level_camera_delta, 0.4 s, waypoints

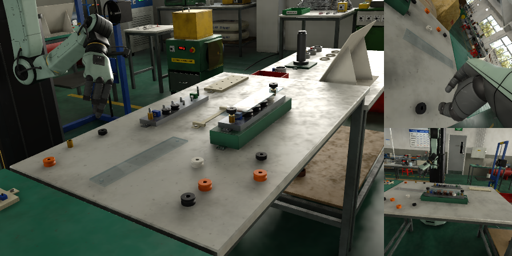R -299 347 1058, -27 95 -17, 35 -7 -93, 15, tips 20 32 148, 21 80 150, 8 52 89, -14 49 79. Base. Camera 435, -2 37 93, 100 6 0

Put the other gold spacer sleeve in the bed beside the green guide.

R444508459498527501501t500501500i500500500m500500500r500500500 B500500500
